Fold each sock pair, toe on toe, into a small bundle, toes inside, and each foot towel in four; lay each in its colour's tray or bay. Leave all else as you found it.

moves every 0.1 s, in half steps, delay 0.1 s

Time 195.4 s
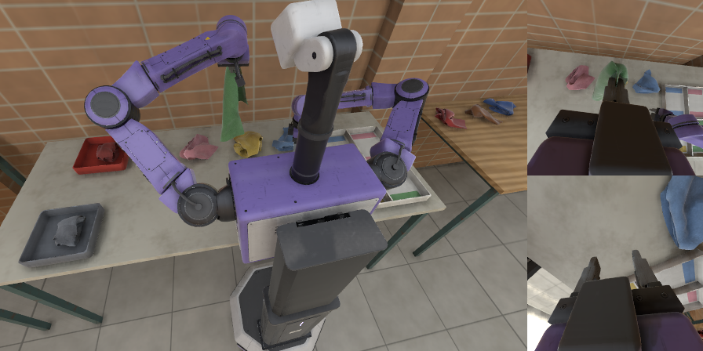C550 R539687445501600498515502599060e618608423 L476606458491571570600503509003e415590372

R502500499
hold
hold
hold
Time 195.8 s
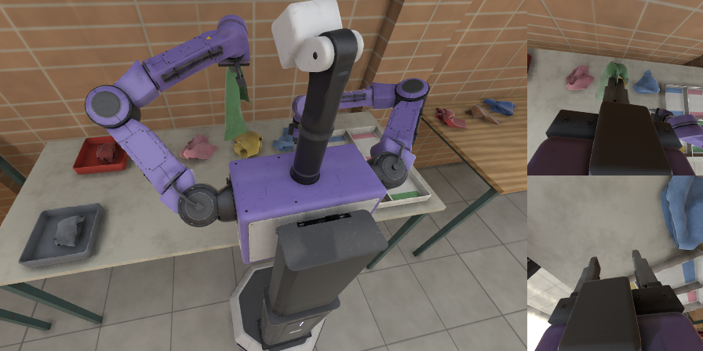C550 R539687445500600498515502599060e618608424 L476605458491571570600503510003e416590372

L499500498
hold
hold
hold
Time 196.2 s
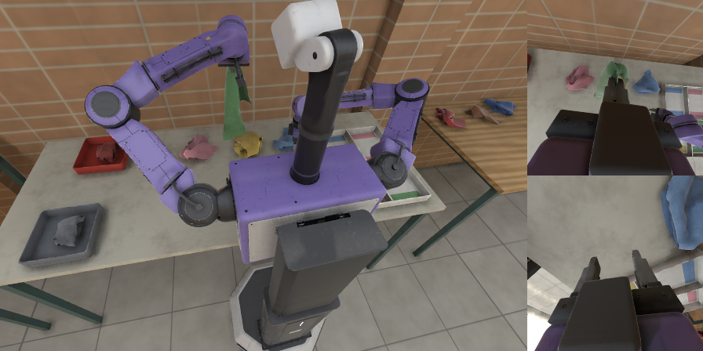C550 R539687445500600498515502599060e618608424 L476606458491571570600503509003e416590372

hold
hold
hold
hold
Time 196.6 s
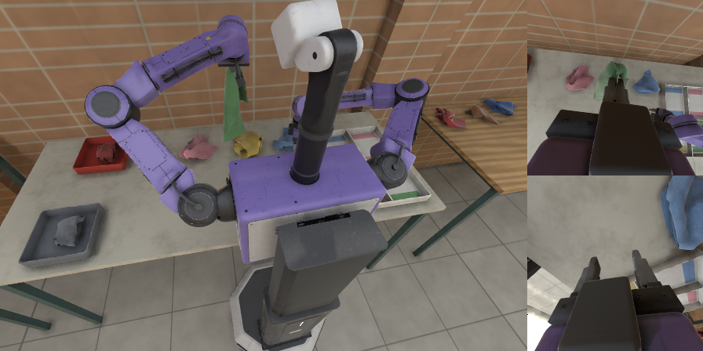C550 R539687445500600498515502599060e618608424 L476606458491571570600503509003e416590372

hold
hold
hold
hold
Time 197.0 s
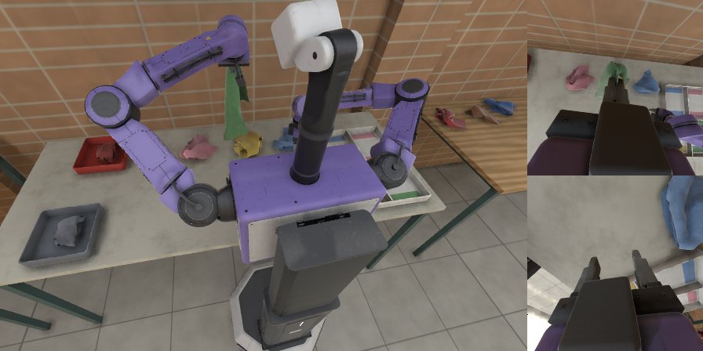C550 R539687445500600498515502599060e618608424 L476606458491571570600503509003e416590372

R496494500503500512503
R492490501505502522496
R490484502507502532500
R491482504507502534493
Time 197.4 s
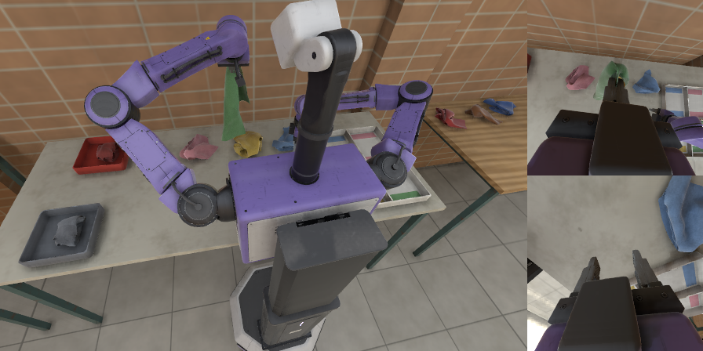C550 R538686445493600500515501599056e620609422 L476606458491571570600503509003e416590372

R489480505507502534500
R487480505507502534500
R485478506506504534500
R484476504506504534496
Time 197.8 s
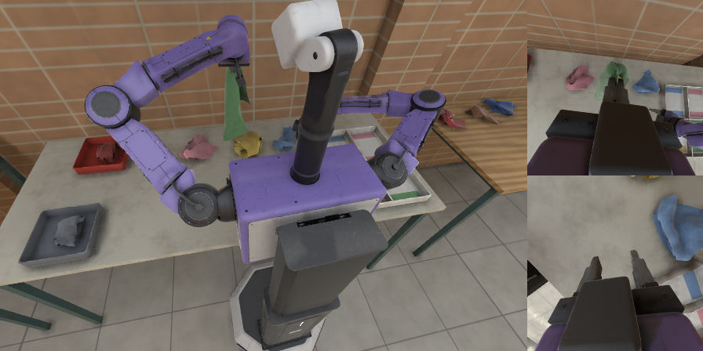C550 R537682446472596504516500599054e630613417 L476606458491571570600503509003e416590372

R484476504507502534500
R483474505507502534500
R483474507507502534500
R485474506506502534496
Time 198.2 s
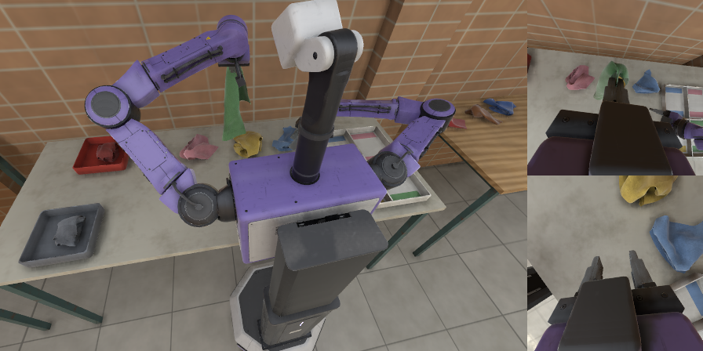C550 R534677447451587509518500598050e638619410 L476606458491571570600503509003e416590372

R485476506507502534500
R485476506507502534500
R485476506507502534500
R485480506507502534496
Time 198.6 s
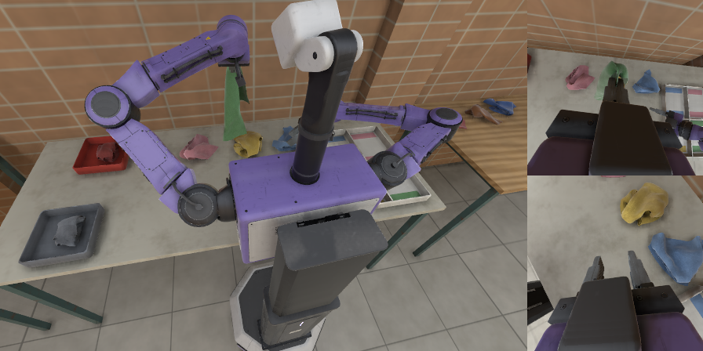C550 R531673448437577513519500598046e642622406 L476606458491571570600503509003e416590372

R487482505506504534500
R488484503506502534500
R490486502507502534500
R493488503507502532500
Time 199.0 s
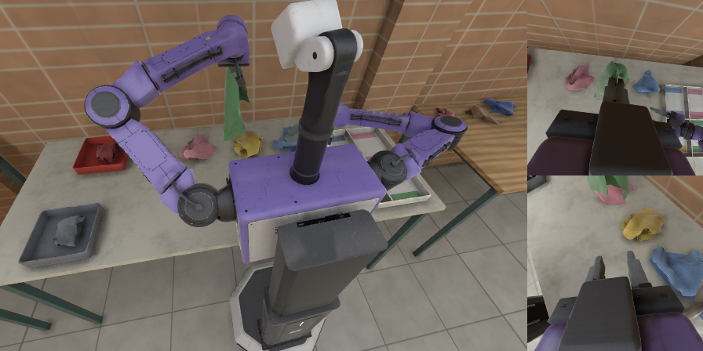C550 R529670449423562516520500598042e646626402 L476606458491571570600503509003e416590372

R494492502505502524500
R498496501503502512503
R500498500
R500498500500500500495
